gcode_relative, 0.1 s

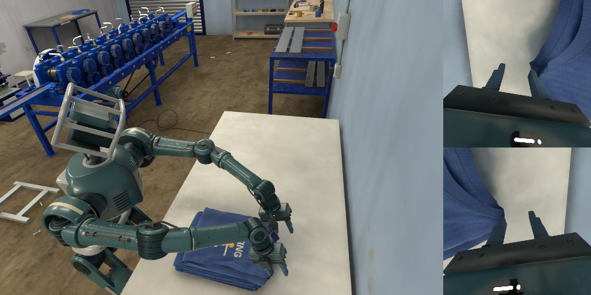R 696 -103 904, 37 -1 -93, 93 -5 37, 47. L 700 74 902, 38 -1 -93, -93 4 -38, 49. Base. Camera 717 -660 1817, -25 77 -58, 96 26 -7

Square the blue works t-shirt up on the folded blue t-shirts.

T1 G91 G1 X0.1 Y0.5 Z5.2 A0.2 B-0.3 C0.1 S46.9
T2 G91 G1 X-0.5 Y0.4 Z4.2 A0.0 B0.0 C0.0 S46.1
